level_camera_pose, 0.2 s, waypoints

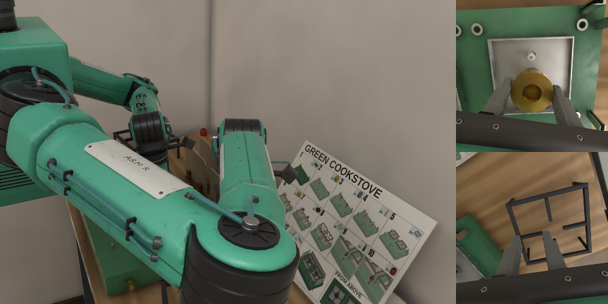R 31 505 688, 0 100 0, 15 0 -99, 30. L -147 582 934, 13 99 4, 24 0 -97, 55. Base. Camera 717, 1 42 91, 100 -3 0
R508626422500600500515500401030 L463646483513599504524500403055 B500500500

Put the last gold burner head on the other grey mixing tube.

R508626422500600499515499401031 L463648483513599504523500403045 B501500500
